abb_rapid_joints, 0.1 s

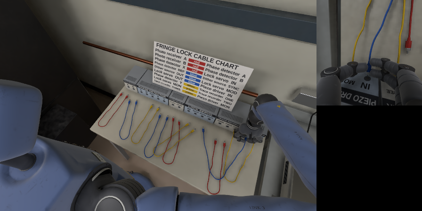R joints 108 68 -122 104 -78 -6 31, 664 -605 44, 1 -16 -99, -7 99 -16, 4, tips 0 -15 159, 15 10 160, -15 13 161. Torso joints 747. Base. Camera 135 -369 1001, 45 31 -84, 47 -88 -7
MoveAbsJ [107.8,68.2,-122.4,104.2,-77.8,-5.7,30.5], vmax, fine, tool0;
g_MoveTo 3.9;
Set_thumb [0.0,-14.8,159.5];
Set_index [15.2,10.0,160.4];
Set_middle [-15.2,13.1,160.6];
Set_torso [747.0];
Set_base [0.0,0.0,0.0];

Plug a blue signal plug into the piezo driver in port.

MoveAbsJ [107.5,67.4,-122.3,102.9,-78.1,-4.8,31.1], vmax, fine, tool0;
g_MoveTo 0.0;
Set_thumb [0.0,1.8,148.1];
Set_index [15.2,-1.4,152.1];
Set_middle [-15.2,-1.6,152.8];
